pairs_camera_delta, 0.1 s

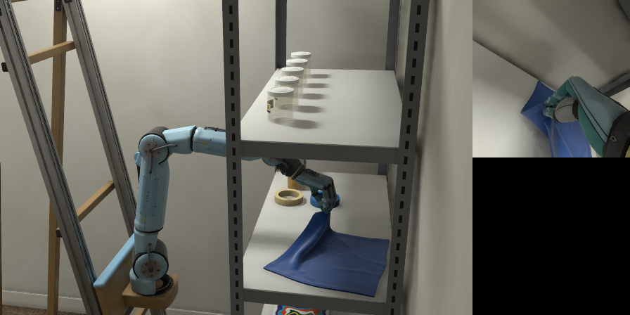R 283 152 1771, 28 93 25, 91 -17 -39, 0, tips 15 36 126, 21 52 126, 4 49 126, -12 47 122, -28 49 110. Camera 1815, -2 -94 -34

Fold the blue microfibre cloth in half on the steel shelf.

position x=+23 y=-3 z=-10 rotation rx=-1.2 ry=-3.6 rz=-5.1 thumb thumb_x=+1 thumb_y=+18 thumb_z=-6 index index_x=-1 index_y=-10 index_z=-4 middle middle_x=+0 middle_y=-4 middle_z=-2 ring ring_x=+0 ring_y=+0 ring_z=+0 little little_x=+0 little_y=+0 little_z=+0
